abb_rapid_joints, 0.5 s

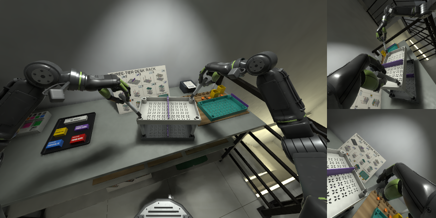R joints 62 43 -30 96 72 -70 -2, 588 -196 323, 30 24 -92, 74 55 39, 9, tips 15 34 124, 24 57 125, 6 59 125, -10 43 56, -22 42 51. L joints 60 59 -34 114 102 -65 -14, 451 158 324, 18 -34 -92, -43 82 -39, 8, tips 15 -36 124, 24 -58 125, 6 -60 124, -10 -43 56, -22 -42 51. Torso joints 381. Base. Head 0 43. Camera 106 0 595, 73 0 -68, 0 -100 0
T_ROB_R: MoveAbsJ [62.1,43.0,-30.1,96.2,71.8,-69.9,-1.7], vmax, fine, tool0;
T_ROB_R: g_MoveTo 8.8;
T_ROB_R: Set_thumb [14.8,34.2,123.9];
T_ROB_R: Set_index [23.5,57.0,124.9];
T_ROB_R: Set_middle [6.0,59.0,125.2];
T_ROB_R: Set_ring [-10.4,43.2,55.7];
T_ROB_R: Set_little [-21.9,41.6,50.9];
T_ROB_L: MoveAbsJ [60.2,58.7,-34.4,114.1,101.6,-64.6,-14.0], vmax, fine, tool0;
T_ROB_L: g_MoveTo 8.1;
T_ROB_L: Set_thumb [14.8,-35.6,123.9];
T_ROB_L: Set_index [23.5,-57.7,124.9];
T_ROB_L: Set_middle [6.2,-59.7,124.5];
T_ROB_L: Set_ring [-10.3,-42.8,55.6];
T_ROB_L: Set_little [-21.9,-41.6,51.1];
Set_torso [381.2];
Set_base [0.0,0.0,0.0];
Set_head [0.0,42.9];

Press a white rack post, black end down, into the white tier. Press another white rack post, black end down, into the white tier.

T_ROB_R: MoveAbsJ [59.8,43.8,-29.8,97.0,71.7,-68.5,-2.3], vmax, fine, tool0;
T_ROB_R: g_MoveTo 0.0;
T_ROB_R: Set_thumb [15.6,43.9,121.0];
T_ROB_R: Set_index [22.5,52.8,123.3];
T_ROB_R: Set_middle [6.1,53.0,122.2];
T_ROB_R: Set_ring [-10.6,42.8,55.6];
T_ROB_R: Set_little [-21.5,41.5,50.9];
T_ROB_L: MoveAbsJ [56.9,60.1,-33.9,115.4,101.6,-62.1,-15.5], vmax, fine, tool0;
T_ROB_L: g_MoveTo 0.0;
T_ROB_L: Set_thumb [16.0,-50.8,118.8];
T_ROB_L: Set_index [21.9,-50.1,122.1];
T_ROB_L: Set_middle [5.9,-51.4,120.7];
T_ROB_L: Set_ring [-10.4,-43.1,55.2];
T_ROB_L: Set_little [-21.2,-40.8,51.4];
Set_base [0.1,-0.2,0.0];
Set_head [0.1,42.9];
